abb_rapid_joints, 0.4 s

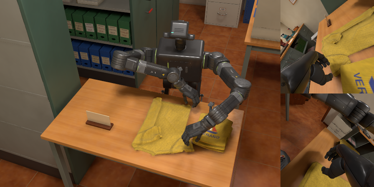R joints 132 17 -103 119 100 -38 18, 352 98 65, 0 1 -100, 10 99 1, 29, tips 15 25 124, 21 69 126, 4 69 125, -12 69 121, -28 71 109. L joints 110 28 -83 55 119 -78 -55, 655 135 80, 0 0 -100, -14 99 0, 29, tips 15 -25 124, 21 -69 125, 4 -69 125, -13 -69 122, -28 -71 109. Torso joints 131. Base. Camera 1717 157 1260, -75 -20 -64, -22 98 -5
T_ROB_R: MoveAbsJ [131.8,17.4,-103.3,119.3,100.0,-37.7,18.5], vmax, fine, tool0;
T_ROB_R: g_MoveTo 28.7;
T_ROB_R: Set_thumb [15.2,25.3,124.3];
T_ROB_R: Set_index [21.3,68.8,125.5];
T_ROB_R: Set_middle [3.7,69.2,125.2];
T_ROB_R: Set_ring [-12.2,69.1,121.4];
T_ROB_R: Set_little [-27.7,70.9,108.9];
T_ROB_L: MoveAbsJ [109.6,27.7,-83.4,54.5,118.9,-78.5,-55.3], vmax, fine, tool0;
T_ROB_L: g_MoveTo 28.7;
T_ROB_L: Set_thumb [14.6,-25.2,124.2];
T_ROB_L: Set_index [20.7,-68.6,125.5];
T_ROB_L: Set_middle [4.0,-69.0,124.8];
T_ROB_L: Set_ring [-12.6,-69.4,121.5];
T_ROB_L: Set_little [-27.8,-71.0,109.1];
Set_torso [131.2];
Set_base [0.0,0.0,0.0];

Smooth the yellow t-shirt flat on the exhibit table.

T_ROB_R: MoveAbsJ [130.0,15.7,-106.4,120.5,93.0,-34.8,23.4], vmax, fine, tool0;
T_ROB_R: g_MoveTo 28.6;
T_ROB_R: Set_thumb [15.3,24.9,124.9];
T_ROB_R: Set_index [21.2,68.3,125.5];
T_ROB_R: Set_middle [3.7,68.2,125.2];
T_ROB_R: Set_ring [-12.2,68.4,121.4];
T_ROB_R: Set_little [-27.7,70.0,108.9];
T_ROB_L: MoveAbsJ [105.4,28.3,-83.0,55.4,117.3,-75.7,-57.1], vmax, fine, tool0;
T_ROB_L: g_MoveTo 28.9;
T_ROB_L: Set_thumb [14.7,-24.9,124.2];
T_ROB_L: Set_index [20.7,-68.7,125.5];
T_ROB_L: Set_middle [4.0,-68.1,124.8];
T_ROB_L: Set_ring [-12.5,-68.9,121.5];
T_ROB_L: Set_little [-27.8,-71.2,109.1];
